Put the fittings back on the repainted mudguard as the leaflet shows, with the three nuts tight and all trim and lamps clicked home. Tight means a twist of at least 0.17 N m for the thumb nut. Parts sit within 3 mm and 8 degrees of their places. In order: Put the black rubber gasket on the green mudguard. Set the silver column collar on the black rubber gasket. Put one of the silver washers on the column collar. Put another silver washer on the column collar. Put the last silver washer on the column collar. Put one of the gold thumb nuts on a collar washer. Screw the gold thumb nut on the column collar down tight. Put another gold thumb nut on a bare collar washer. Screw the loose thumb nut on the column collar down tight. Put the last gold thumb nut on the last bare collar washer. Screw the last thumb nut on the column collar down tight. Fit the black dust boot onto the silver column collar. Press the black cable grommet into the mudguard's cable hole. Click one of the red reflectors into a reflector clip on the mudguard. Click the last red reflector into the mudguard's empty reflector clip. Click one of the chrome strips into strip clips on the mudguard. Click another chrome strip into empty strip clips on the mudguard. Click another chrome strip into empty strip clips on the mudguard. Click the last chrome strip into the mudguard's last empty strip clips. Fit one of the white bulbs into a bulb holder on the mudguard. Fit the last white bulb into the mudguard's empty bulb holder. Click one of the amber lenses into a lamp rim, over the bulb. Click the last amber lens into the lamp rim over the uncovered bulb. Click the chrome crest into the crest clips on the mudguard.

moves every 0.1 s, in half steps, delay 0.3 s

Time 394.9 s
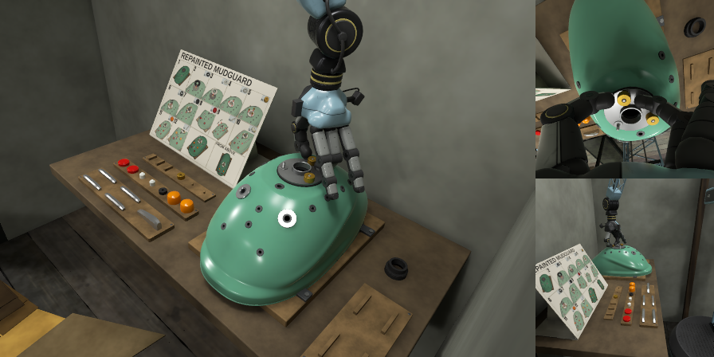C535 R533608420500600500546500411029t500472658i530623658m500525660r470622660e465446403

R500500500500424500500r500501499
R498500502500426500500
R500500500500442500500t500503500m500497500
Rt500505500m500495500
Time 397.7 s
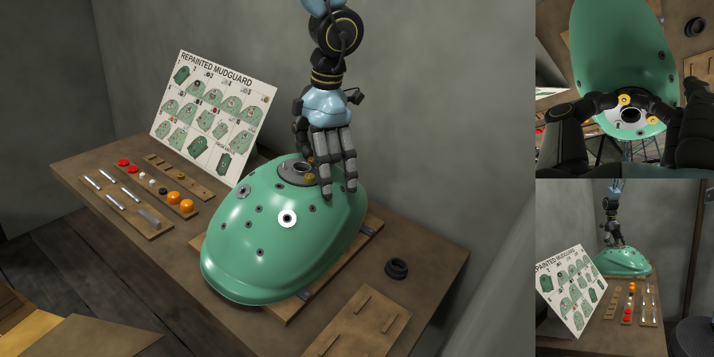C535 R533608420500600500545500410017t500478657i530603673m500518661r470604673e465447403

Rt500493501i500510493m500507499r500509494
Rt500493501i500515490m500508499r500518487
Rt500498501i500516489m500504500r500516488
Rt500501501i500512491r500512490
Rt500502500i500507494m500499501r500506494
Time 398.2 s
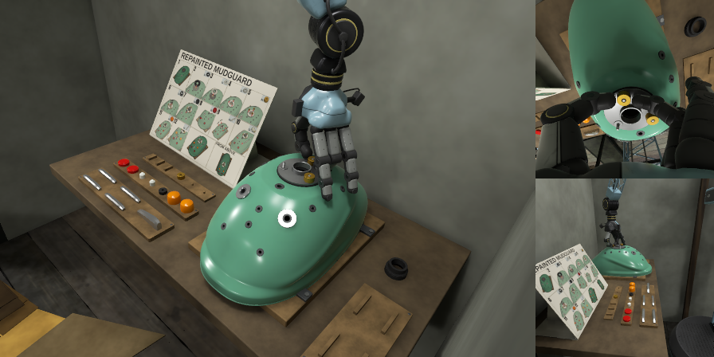C535 R533608420500600500544500410026t500473657i530608670m500523660r470607671e465447403

R500490500r500504496
R500470500i500503497r500503498
R493458504
R478460511500496500500t500502499i500502498m500496498r500499501
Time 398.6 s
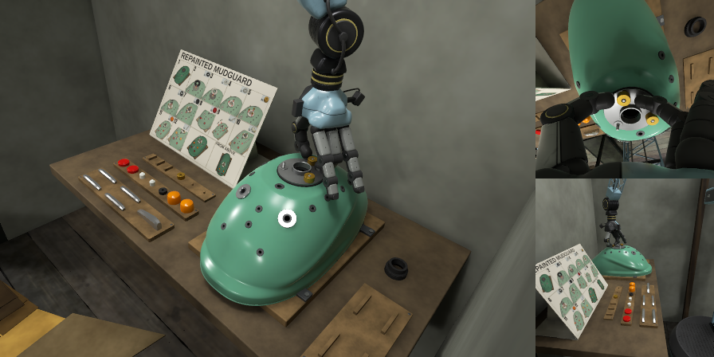C535 R533608420500600500544500410030t500473658i530622659m500525660r470622659e465447403

R456470524500494500500t500501500i500503497m500499500r500499500
R431482538500492500500i500503497m500498499
R414492546498490500500t500503499i500501499m500496498r500497503
R407500550498488500500t500499500i500504497m500500501r500502499
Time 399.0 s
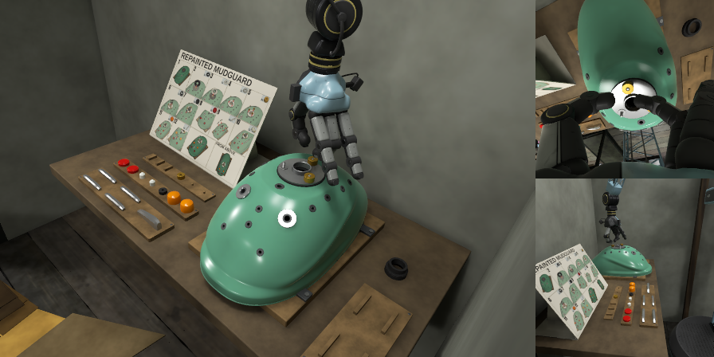C535 R530600422500600500546500411027t500473657i530621660m500523659r470624658e461441403

R403508551500488500500t500500501i500505496m500501501
R403514553500490500500i500504496
R405522552500490500500
R407532550500490500500i500501499
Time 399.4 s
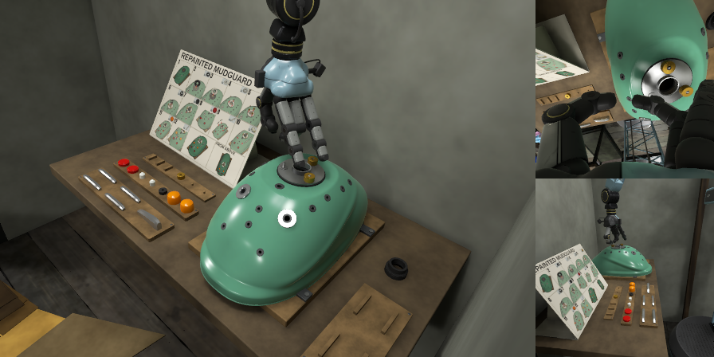C535 R511599432500600500553500415024t500474657i530622660m500522659r470624658e450436407

R409540550500490500500
R411544551500488500500
R413548551500488500500
R417552548500490502500
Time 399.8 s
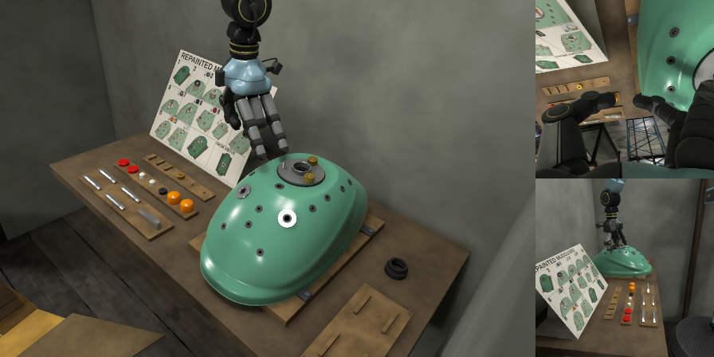C535 R490604443500600500559500419026t500474658i530622660m500523660r470625657e438436413

R420558543500490502500
R425564540502488500500
R429570539502488500500
R432574536500490500500
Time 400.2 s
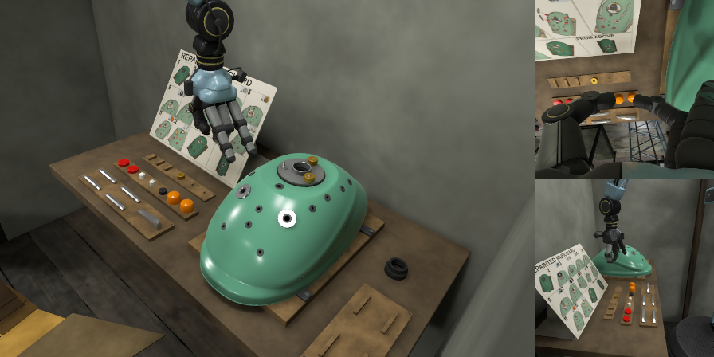C535 R471616454500600499565500424026t500474658i530623659m500523660r470625657e428443421

R442576534500490500500
R449578528502490500500
R465572518502492500500
R483558508502494500500
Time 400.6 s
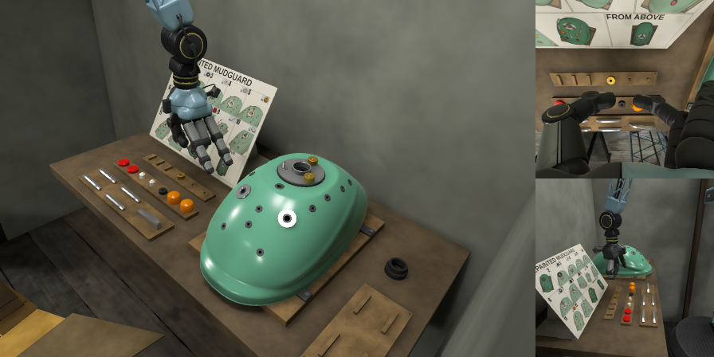C535 R456631462500600499572499430026t500474658i530623659m500523660r470625657e420456428

R494536501
R500516498
hold
hold
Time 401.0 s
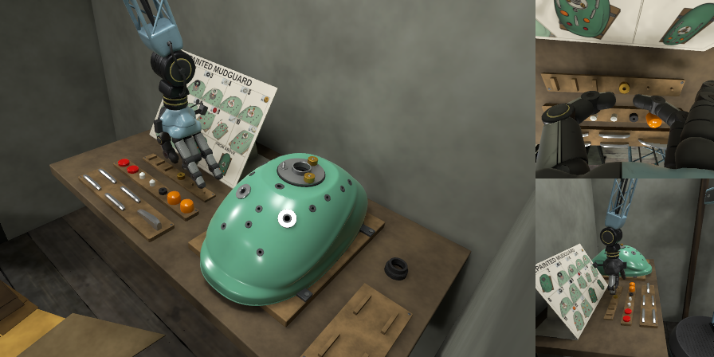C535 R449646465500600499576499434026t500474658i530623659m500523660r470625657e417470432

R502518502
R504536501
R504534499
R504520499
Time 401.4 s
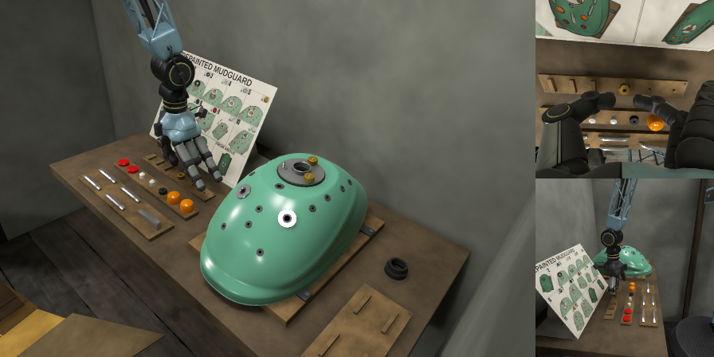C535 R449647465500600500575500434026t500474658i530623659m500523660r470625657e418471433

hold
hold
Rt500502499m500498500
Rt500506499m500495500
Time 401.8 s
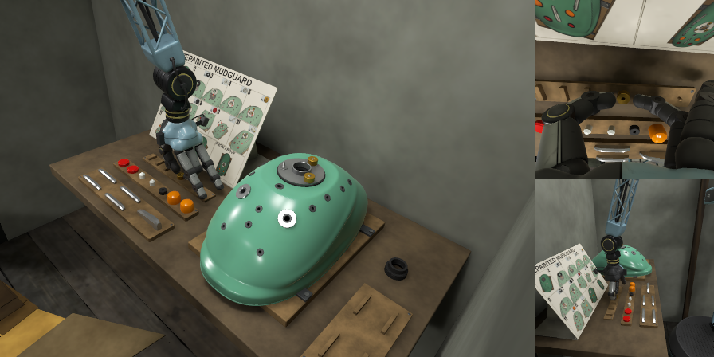C535 R450653465500600500575500434026t500474658i530623659m500523660r470625657e419477434

Rt500505500
Rt500504500m500495500
Rt500503500m500495500
Rt500498500m500495500
Rm500495500
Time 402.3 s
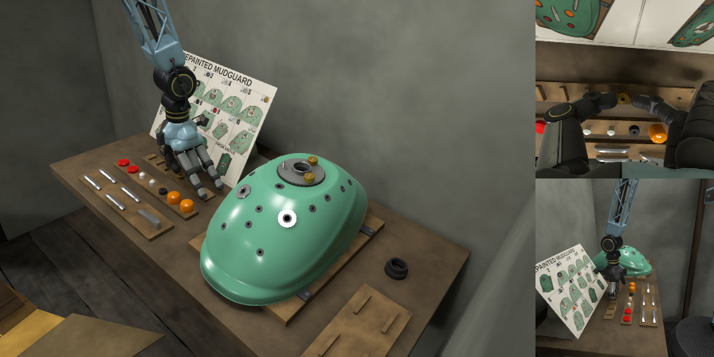C535 R450653465500600500575500434019t500478658i530623659m500520660r470625657e419477433

Rt500501499i500501499m500498499r500499501
Rt500504498i500498501m500497498r500496503
Ri500496503m500498498r500494505
Rt500505498i500496503m500496498r500494505
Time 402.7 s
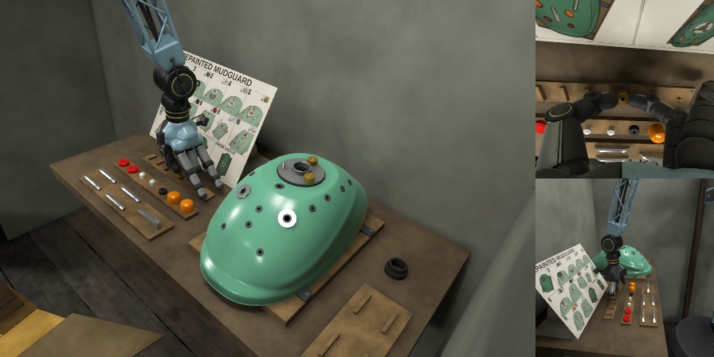C535 R450653465500600500575500434015t500477658i530623659m500515660r470625657e419477433

R500498498t500505498i500498501m500494497r500492506
R500494498t500506498i500499500r500492506
R498488498i500499500m500492497r500492506
R498480498500498500500t500506497i500501500m500492496r500492505
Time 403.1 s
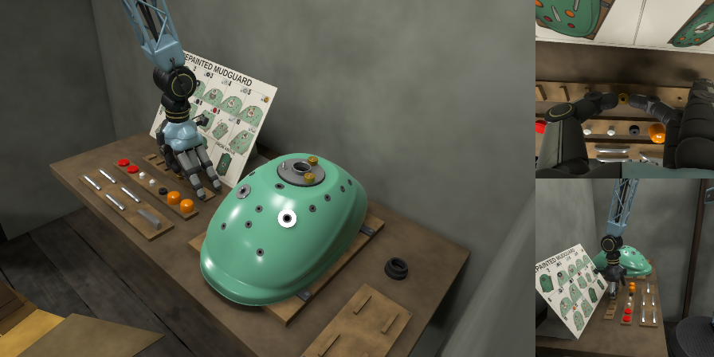C535 R450653465500600500575500434014t500478658i530614666m500516660r470619662e419477433

R503468497500494500500t500506497i500501499m500491495r500492505
R513456493500492500500i500501499r500492505
R525440482500486500500i500497502r500492505
R535426472498482500500i500494504r500493504
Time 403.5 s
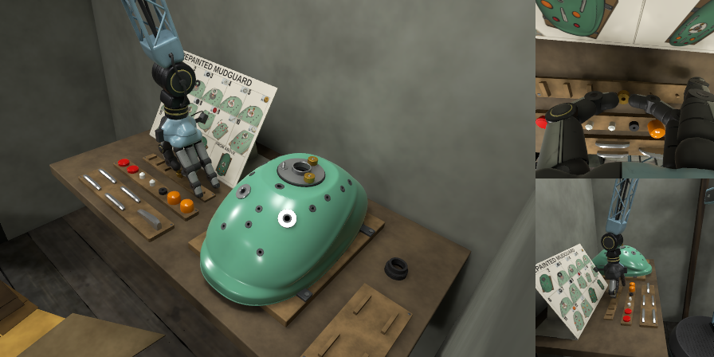C535 R450650465500600500576500435014t500479658i530609669m500516660r470609669e419475433

R542420468498478502500
R548422467500478502500i500497501
R551426462500478500500r500498501
R551426455498476500500i500499500r500498501
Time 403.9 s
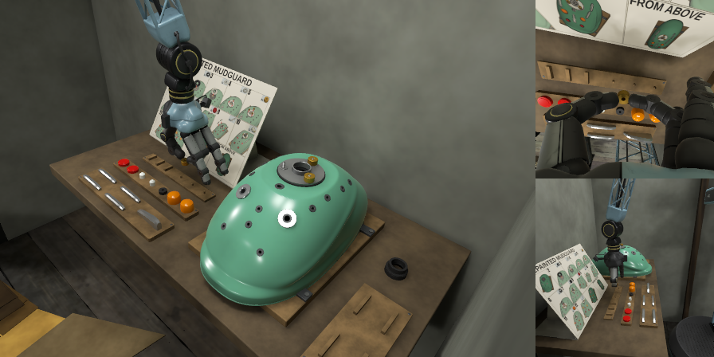C535 R456636461500600500583500444014t500479658i530606671m500516660r470600674e423462429

R555426455498476500500i500495502
R562428455498478500500i500494503
R565432454498478500500
R565434452498478500500i500494502r500499500
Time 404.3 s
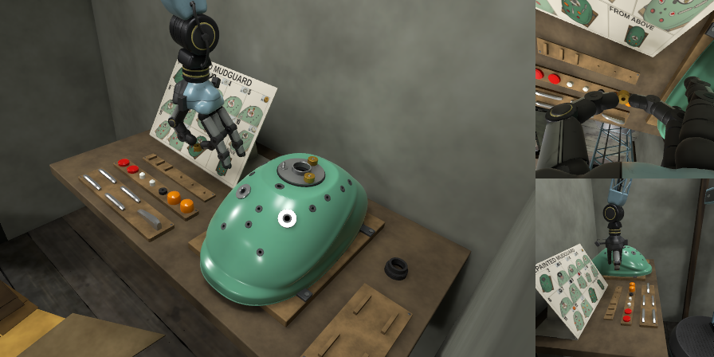C535 R467619452500600501592500460014t500479658i530604672m500516660r470598675e432446420

R567442450498478500500
R570450449498476500500
R574458446498476500500r500498501
R573464444500478500500
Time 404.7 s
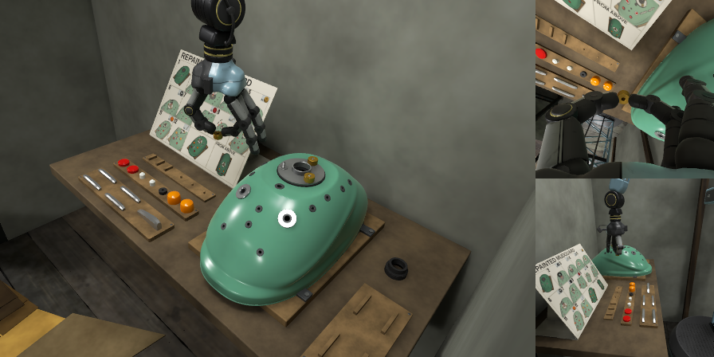C535 R481605442500600500597500477014t500479658i530596676m500516660r470597676e441433409

R573474442500478500500
R577480443498478500500
R576492446498480500500
R570502449500480500500
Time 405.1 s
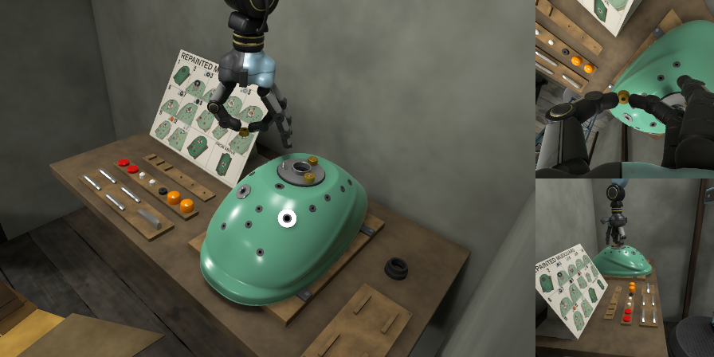C535 R497596430500600500600500495014t500479658i530594676m500516660r470595676e452425398

R558510458500484500500
R542514468500488500500
R523520483
R509522494500496500500
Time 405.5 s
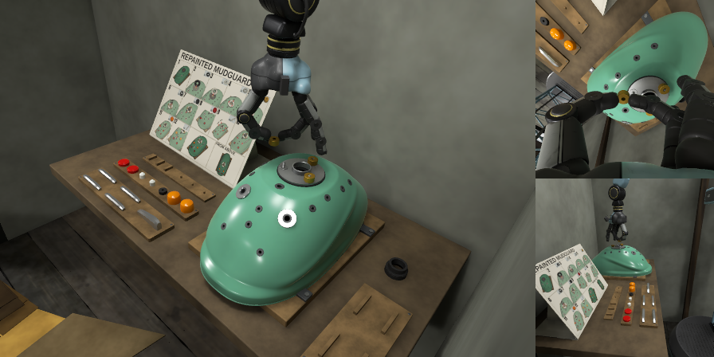C535 R513595419500600500599500511014t500479658i530594676m500516660r470595677e464425388

R502514498m500492496
Rt500504498i500501500m500494497r500500499
Rt500503499i500505498m500495498r500504498
Ri500507497r500507496
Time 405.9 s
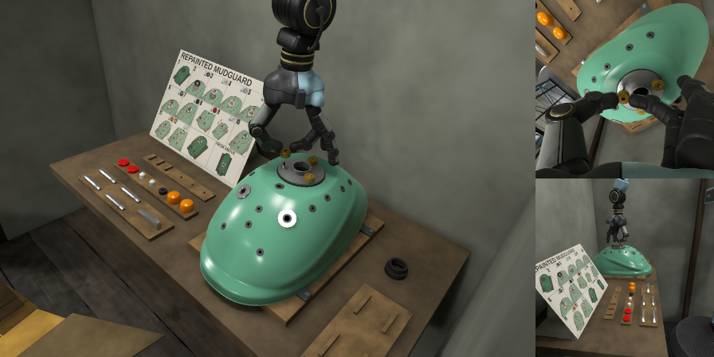C535 R517599415500600500599500516014t500479658i530594676m500516660r470595677e470428385

R500502502i500507497r500508496
R500510502t500503498i500506497r500506497
R498518500
R498518498
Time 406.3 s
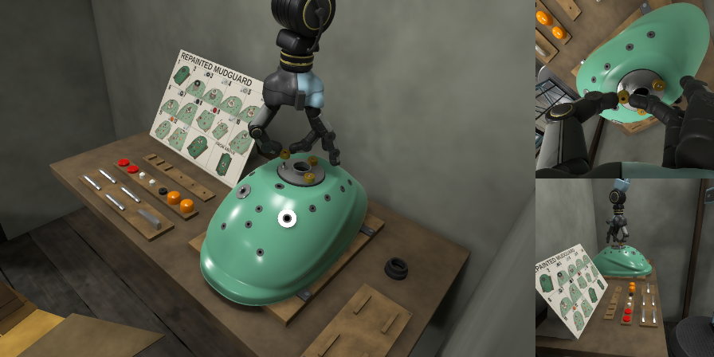C535 R517599415500600500599500516014t500478659i530599674m500516660r470599674e470428385

R500514498i500502499r500502499
R500508500
R498502502
R500500502
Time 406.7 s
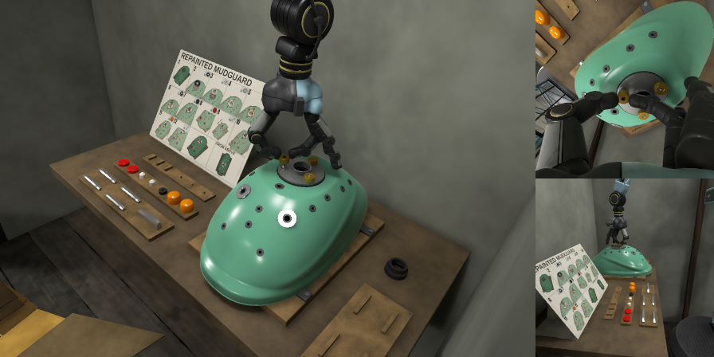C535 R517602415500600500599500516014t500478658i530604672m500516661r470603672e471431386

R502500500
R501500496
R499500496
R498500498
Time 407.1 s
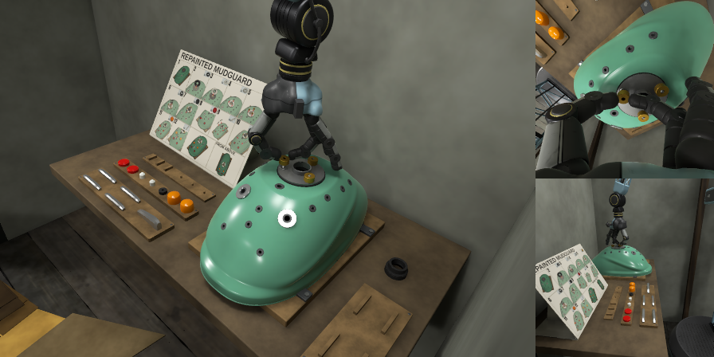C535 R517603416500600500599500516014t500479658i530605671m500516661r470604671e472432387

R496502501
R498506500
R500510500m500495497
R500508500t500504498i500498501m500494496r500498501
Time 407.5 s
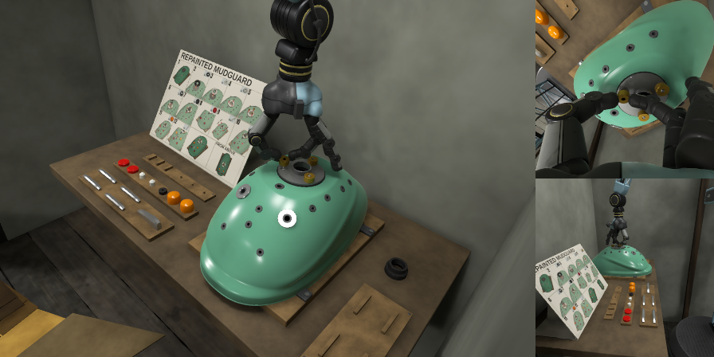C535 R517603415500600500599500516014t500479658i530605671m500516661r470604671e472432387

Ri500495503m500493496r500495502
Rt500505498i500493504m500492496r500493503
Ri500493503m500491496r500494503
R500502498500508500500t500507497i500496502m500488494
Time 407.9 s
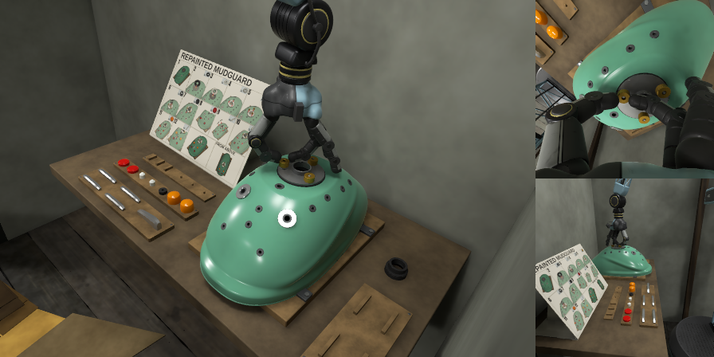C535 R517605415500600500599500516014t500479658i530604671m500516660r470604672e472433387

R500502498500546500500t500510495m500483490r500499501
R499502496500586500500t500511495i500499500m500482490r500499501
R499502496500606500500i500498501r500498501
R499502496500610500500
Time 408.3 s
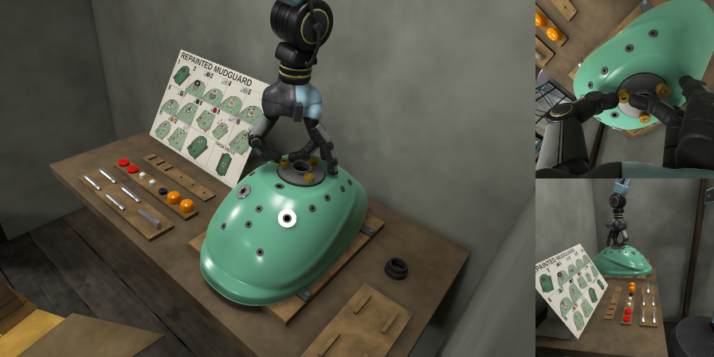C535 R517605415500600500600500509014t500479658i530597675m500516660r470597675e472433387

R497502497500612498500t500510495r500498501
R497502497498610498500
R497504497498608500500t500509495m500484491
R497504497500606500500i500499500
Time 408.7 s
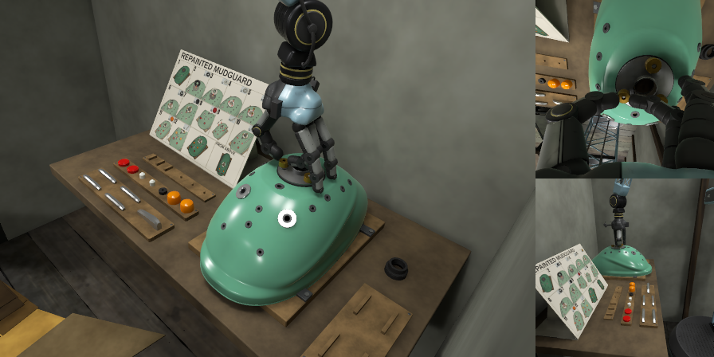C535 R517605415499600500577501436013t500479658i530596676m500516660r470596676e466434394

R496504499500602500500m500485491
R496504499498600500500m500485492
R496502501498570500500t500509496
R498502500500528498500e480512519
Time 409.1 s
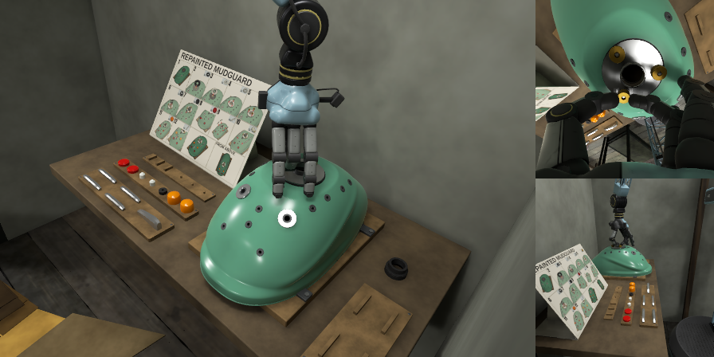C535 R517605415500600501506501400013t500479658i530595676m500516660r470595676e457437403

R498502500500506498500
hold
R498504500t500508496m500487493
R498504500500502502500t500503498m500494497
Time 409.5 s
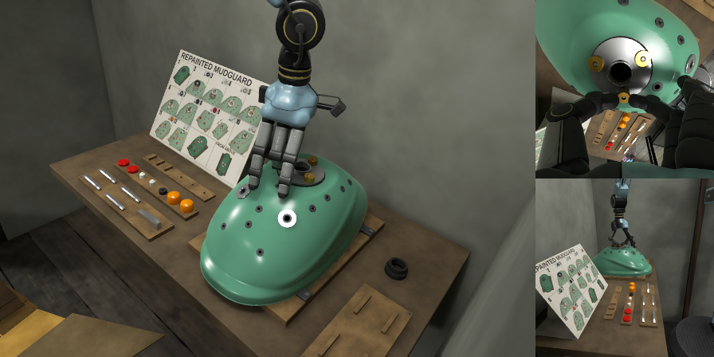C535 R517605414500600501465501406013t500479658i530594676m500516660r470595676e451441409

R498504500500504502500t500499500m500499500
Rm500501500
R498504500500496500500t500499500
R500502500500466500500t500498500m500502500
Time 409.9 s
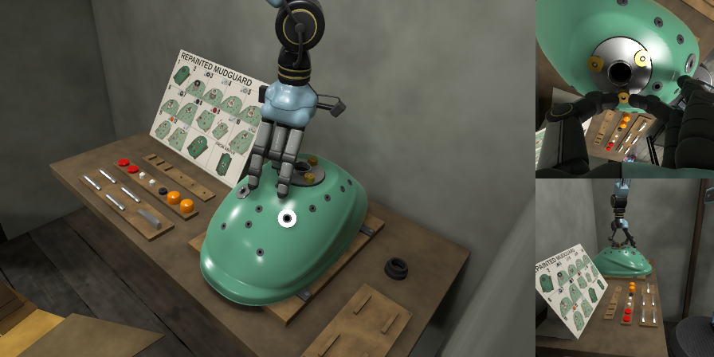C535 R517605414500600500464500407014t500479658i530594676m500516660r470595676e450441410

R500502500500428500500t500497500i500502499m500504500r500502499
R502500500500406500500t500497500
R502498500500400500500t500499500i500507497m500503500r500507497
R502498502500398500500i500509496r500509496
